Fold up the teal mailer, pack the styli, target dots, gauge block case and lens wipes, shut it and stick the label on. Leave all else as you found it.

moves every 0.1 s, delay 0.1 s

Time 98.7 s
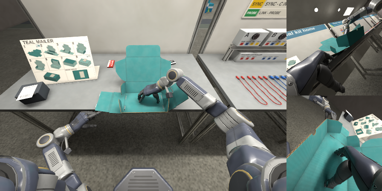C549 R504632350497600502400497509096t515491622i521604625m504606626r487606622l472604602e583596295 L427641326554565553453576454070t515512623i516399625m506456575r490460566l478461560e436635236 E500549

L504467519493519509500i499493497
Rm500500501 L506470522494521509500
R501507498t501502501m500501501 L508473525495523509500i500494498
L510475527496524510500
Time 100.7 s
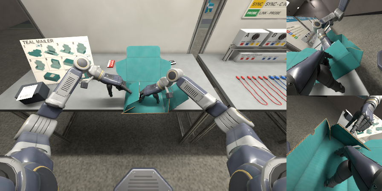C549 R505632349498600502400498509096t515491623i521604625m504606625r487606622l472604602e584596295 L463613349520598500402520499073t515512623i515392623m506456575r490460566l478461560e397595288 E500549

L448503494501496477500i501499499
L444506489501492481500i501500499e490523463
L447511485501489487500i501499499e491519463
Rt501501500m500501501 L451517483501488492500i499500500e495519463
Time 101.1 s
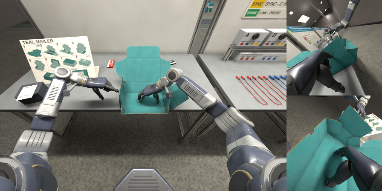C549 R505632349498600502400498509096t516491623i521604625m504607625r487606622l472604602e584596295 L445614347546588504412547493073t515512623i516393623m506456575r490460566l478461560e393605275 E500549

L460502488500491499500i499500500e492504478
L471470497498496509500e482478502
L479446504497500515500e476458519
Rt502502501 L482441505496502516500e478449525
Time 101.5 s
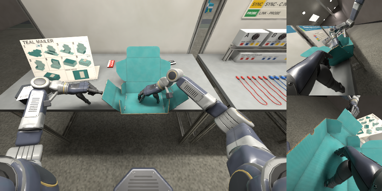C549 R505632349498600502400498509096t515491623i521604625m504607625r487606622l472604602e584596295 L427612343547588510414548482072t515512623i515394623m506456575r490460566l478461560e389606266 E500549

L490448504495497514500e483454519
L503460502494489512500
L519477499492480509500
Rt501501500m500501501 L535491496491471505500
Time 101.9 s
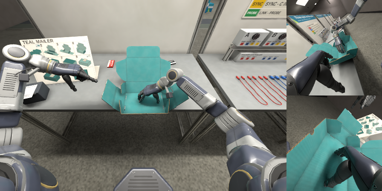C549 R505632349498600502400498509096t516491623i521604625m504606625r487606622l472604602e584596295 L422590344526596505407527474072t515512623i515394623m506456575r490460566l478461560e381587273 E500549

L543500495490465503500e500508493
L546502496490464503500
L545504500490464502500
L543508506489464501500
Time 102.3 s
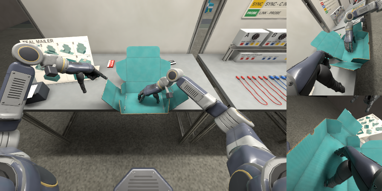C549 R505632349498600502400498509096t516491623i521604625m504607626r487606622l472604602e584596295 L439589343517598501430513430072t515512623i515394623m506456575r490460566l478461560e380587271 E500549

L541513512489464499500
L540516516489465498500
L530513513491473498500e518487530
L514505506496486499500
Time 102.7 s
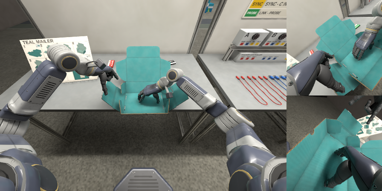C549 R505632349498600502400498509096t516491623i521604625m504606626r487606622l472604602e584596295 L457594347519598494476498403072t515512623i515394623m506456575r490460566l478461560e385581284 E500549

Rt501502500
L499500499
Rt501502501m501500500
Rm501500500
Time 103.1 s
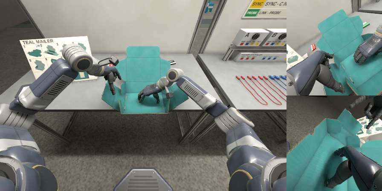C549 R505632349498600502400498509096t516491623i521604625m504607626r487606622l472604602e584596295 L461595349520598493488495401072t515512623i515394623m506456575r490460566l478461560e388579287 E500549

hold
hold
Rt501502500 Lt500502499i501497499m500500502
Rt500501500m500500501 Lt500509496i502490495m499492519r500500510l501501503
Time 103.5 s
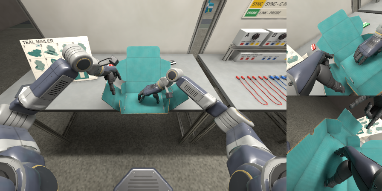C549 R505632349498600501400498509096t516491623i521604625m504607625r487606622l472604602e584596295 L461595349520598493488495401072t515512623i515394623m506456575r490460566l478461560e388579287 E500549

Lt499517491i504483490m498462538r498484536l500497524
Lt499519486i505480485m497431533r496443547l495467544
Lt499514489m497424510r497417527l491425528
Lt500507492m501450494r500434503l491420497
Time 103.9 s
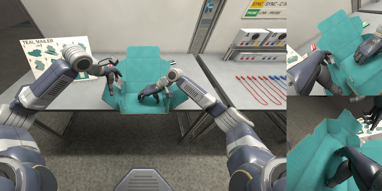C549 R505632349498600501400498509096t515491623i521604625m504606625r487606622l472604602e584596295 L461595349520598493488495401096t515532611i520375613m503404616r487425614l476444599e388579287 E500549

Ll494453482
Lr501486493l500486488
Lr500492495l501495494
Ll501497497
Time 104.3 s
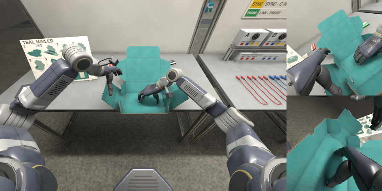C549 R504632349498600501400498509096t515491623i521604625m504606625r487606622l472604602e584596295 L461595349520598493488495401096t515536606i521371607m504370608r488372607l469379588e388579287 E500549

Rt501501500
Ll500499498
hold
hold
Ll500501501
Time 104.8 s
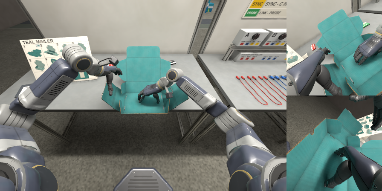C549 R505632349498600502400498509096t516491623i521604625m504607625r487606622l472604602e584596295 L461595349520598493488495401096t515536606i521371607m504370608r487369604l469376584e388579287 E500549

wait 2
Ll500500501
hold
Ll500499500
Ll500499499
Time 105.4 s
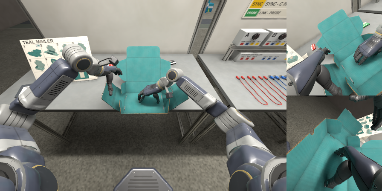C549 R505632349498600501400498509096t516491623i521604625m504607625r487606622l472604602e584596295 L461595349520598493488495401096t515536606i521371607m504370608r487369604l469376585e388579287 E500549

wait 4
Rm501499501
L500501499
Rm501499502 L506510489506495500500
L514521476513488500500
Rt500501500 L519526468516486500500
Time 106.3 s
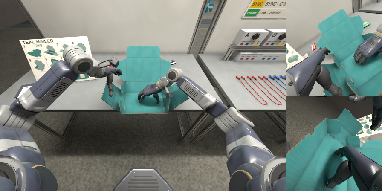C549 R504632349498600501400498509096t516491623i521604625m504606625r487606622l472604602e584596294 L462597347520598497491498400096t515536606i521371607m504370608r487369604l469375584e387581286 E500549

L521526467516486500500
L517525476514488499500
L512525488510492499500e509519497
L506525499505496500500e504513495
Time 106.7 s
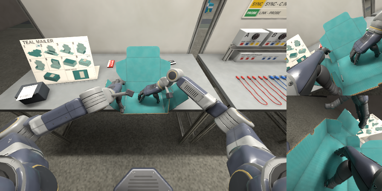C549 R504632349497600502400497509096t515491622i521604625m504607626r487606622l472604602e584596295 L470609336519595524511522403096t515536606i521371607m504370608r487369604l469375584e390593283 E500549

L501524507e501510493
Rm501499500 L499515512e500504497
L499504514e501499502
L499495513e502495506
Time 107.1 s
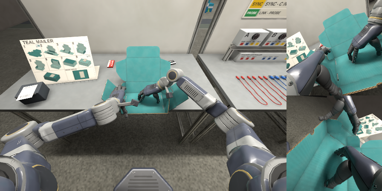C549 R505632349498600502400497509096t515491622i521604625m504607626r487606622l472604602e584596295 L471618338519594528515526404096t515537605i521371607m504370608r487369604l469375584e391597281 E500549

L499491510e501494507
L499484500t499499502e501494506
L500478489t500499502e501493506
L499484499496500499500t500500501e502491508
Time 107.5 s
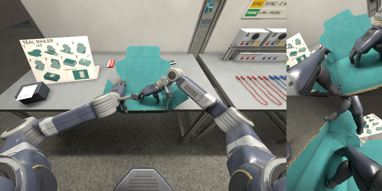C549 R504632349498600501400498509096t516491622i521604625m505607625r487606622l472604602e583596295 L471613340518594528515525404096t515536606i521371607m504370608r487369604l469375584e392594283 E500549

L497496521489500498500e504489511
L496502534485500498500t500500499e506488514
Rm501498501 L496502535485500498500e509488516
L496502530487500498500e509490514
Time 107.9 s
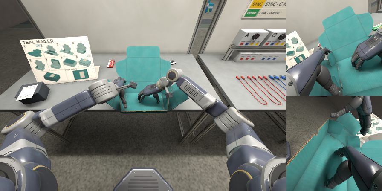C549 R505632349498600502400498509096t516491622i521604625m504607625r487606622l472604602e584596295 L470610346520597514515511402096t515536607i521371607m504370608r487369604l469375584e393590288 E500549

L497503523489500498500e507493511
L498505510493499498500
L499507498
Rm500498502 L500505495500500500500
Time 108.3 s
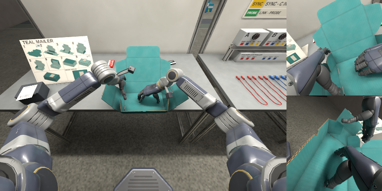C549 R504632349498600501400498509096t516491622i521604625m504607625r487606622l472604602e584596295 L469612355523597498515494401096t515536606i521371607m504370608r487369604l469375584e396586293 E500549

L500502497
L500502493501500500500
L500502486502500500500
L501502482503500501500
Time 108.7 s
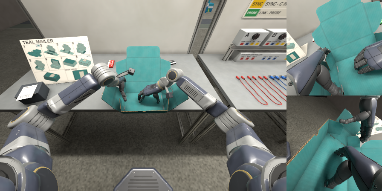C549 R504632349498600502400497509096t516491622i521604625m504607625r487606622l472604602e584596295 L469613353523597498515494401096t515536606i521371607m504369608r487369604l469375584e396588291 E500549

L502503481
L502503481501500500500
L502504482m500502501e497503495
L503505483499500500500e498502497
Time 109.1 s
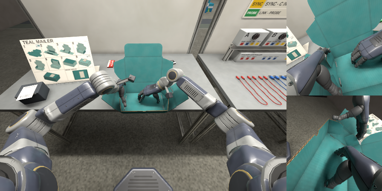C549 R504632349498600502400497509096t516491622i521604625m504607626r487606622l472604602e584596295 L470614346522597502515498401096t515536606i521371607m504368607r487369604l469375584e394591288 E500549

L504506484498500500500e500503498
Rt501501500 L503507489501500500500m500503502
L501508495506500501500
L500509498509500501500
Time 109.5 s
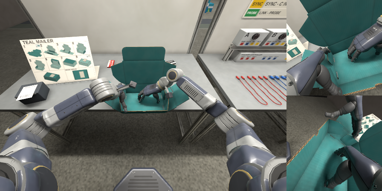C549 R504632349498600502400497509096t516491622i521604625m504607626r487606622l472604602e584596295 L471617340522597503516499401096t515536606i521371607m505368607r487369604l469375584e393592286 E500549

L500508499509500501500m499503502
Rm501498501 L502505501505498501500m499503502
L504502502500494500500m499503502
L506501503498491499500
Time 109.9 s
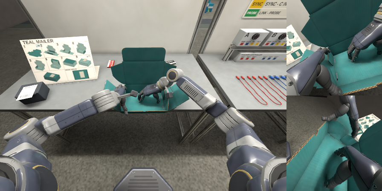C549 R505632349498600502400497509096t516491622i521604625m504607626r487606622l472604602e584596295 L471619340520597514516511402096t515537605i521371607m504370608r487369604l469375584e393596284 E500549

L508501504498489499500
L508501504498489500500t502499501e518498518
L507502504498489500500e518497517
L507502505499489500500t502499502
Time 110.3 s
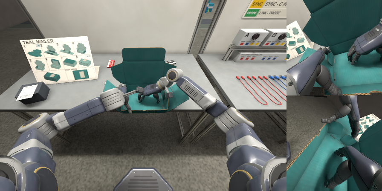C549 R504632349498600502400497509096t516491622i521604625m504607625r487606622l472604602e583596295 L474619341519597515530509405096t514537605i521371607m504370608r487369604l469375584e400596290 E500549

Rm501498500 L507502505499489500500t503499502
L507502505499489499500m498502501
L507502505499489499500
L505502503499492500500
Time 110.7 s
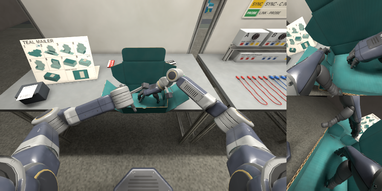C549 R504632349498600502400498509096t516491622i521604625m504607625r487606622l472604602e583596295 L477618342517597517545508411096t515536607i521371607m504370608r487369604l469375584e407596296 E500549

Rm501497502 L502502502499496500500
L500502501t503500500
hold
Lm500502502
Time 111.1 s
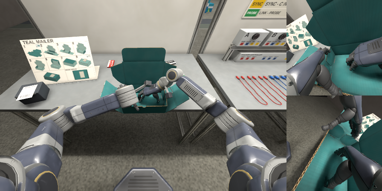C549 R504632349498600502400498509096t516491622i521604625m504607625r487606622l472604602e583596295 L478618343516597518551507414096t515536607i521371607m503370608r487369604l469375584e411596298 E500549

hold
Lt502500500
hold
Rt502501501 Lt502500499
hold
Lm499502501
hold
Lt501499501
hold
Lt501498502
Lm500502501
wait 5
Rm501498502 Lt500498501
R501502498
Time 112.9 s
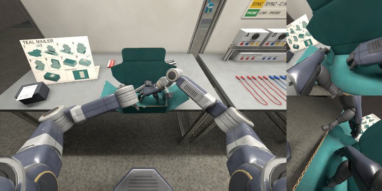C549 R504632349498600502400498509096t516491623i521604625m504606625r487606622l472604602e583596295 L478619343516597518551507414096t516537606i521371607m504370608r487369604l469375584e411596298 E500549

R502483498 Lm499501501
R503462499499498498500t499512503i500495501m501494500r500495500l500496502e502477512
R507446500t498511502i500488501m499489499r500489500l500491505e505469513
R514444499t498508501i500490500r500489500l500490505e507471509 Lt501498502
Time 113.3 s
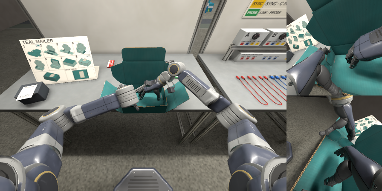C549 R506621349499600501400499507089t517497625i521600626m505602626r487603622l472600604e584592297 L478618343516597518551507414096t515537605i521371607m504369608r487369604l469375584e411596297 E500549

R524449499500500503500i500493498m499490499r500489500l500495502e512479501
R534456499500499506500t499501499i500500499m500496499r500496500l501496502e517487493 L500502500
R543462499500498508500t500502500i500498500m500496500r500496500e520493488 Lm500502502
R548466500500498510500t500499500m500499500e520496486
